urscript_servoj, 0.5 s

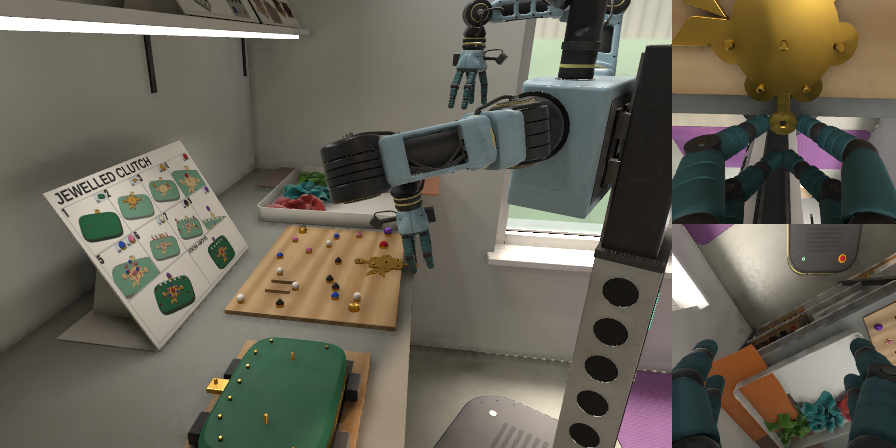R joints -1 140 24 115 -37 84 124, 365 -248 327, 0 0 -100, 0 100 0, 112, tips 19 -66 131, 19 66 131, -19 66 131, -19 -66 131. L joints 78 61 -102 136 -96 75 14, 266 151 21, -23 -12 -97, 49 -87 0, 20, tips 19 17 131, 19 -19 131, -19 -8 131, -19 5 131. Torso joints 632. Base. Camera -167 1001 476, 58 -73 -36, -78 -62 0
servoj([-0.0206, 2.4385, 0.4185, 2.0075, -0.6448, 1.4683, 2.1616]) # right
rq_move(0) # right
set_thumb([0.019, -0.066, 0.131]) # right
set_index([0.019, 0.066, 0.131]) # right
set_middle([-0.019, 0.066, 0.131]) # right
set_ring([-0.019, -0.066, 0.131]) # right
servoj([1.3641, 1.0612, -1.7778, 2.3700, -1.6680, 1.3125, 0.2362]) # left
rq_move(210) # left
set_thumb([0.019, 0.017, 0.131]) # left
set_index([0.019, -0.019, 0.131]) # left
set_middle([-0.019, -0.008, 0.131]) # left
set_ring([-0.019, 0.005, 0.131]) # left
set_torso([0.632])
set_base([0.000, 0.000, 0.0000])

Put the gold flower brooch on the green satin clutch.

servoj([1.3490, 1.0456, -1.7858, 2.4211, -1.7039, 1.3090, 0.3067]) # left
rq_move(244) # left
set_thumb([0.019, 0.013, 0.130]) # left
set_index([0.019, -0.013, 0.129]) # left
set_middle([-0.019, -0.003, 0.129]) # left
set_ring([-0.019, 0.000, 0.129]) # left
set_base([0.000, 0.000, 0.0002])
